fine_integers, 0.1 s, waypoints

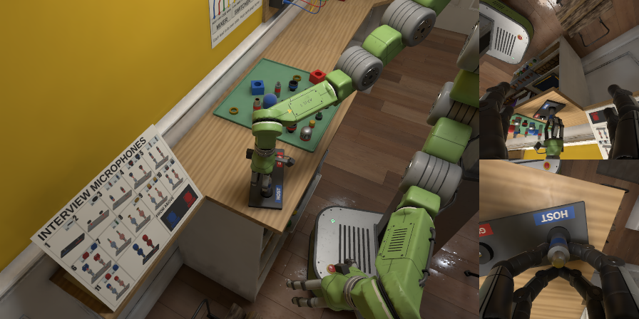R 491 168 71, 0 0 -100, 8 100 0, 18, tips 19 -17 146, 18 17 146, -18 4 146, -18 -6 146. L 304 503 181, 26 -43 -87, 85 52 0, 126, tips 18 74 147, 18 -74 147, -18 -74 147, -18 74 147. Base. Camera 435 830 946, 12 -64 -76, -98 -20 0
49100,16849,7097,1258,31382,66,1838,1871,-1730,14615,1842,1708,14592,-1842,390,14620,-1842,-615,14604,30385,50287,18111,12985,23230,-3463,12610,1842,7401,14657,1842,-7408,14653,-1842,-7408,14653,-1842,7408,14654,0,0,0

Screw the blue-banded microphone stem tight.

48994,16642,6902,2835,31284,46,339,1882,68,13826,1742,-790,13489,-1842,-2108,13118,-1842,1814,13201,30361,50202,18082,13137,23120,-3439,12610,1842,7401,14657,1842,-7409,14653,-1842,-7409,14653,-1842,7410,14653,53,45,0
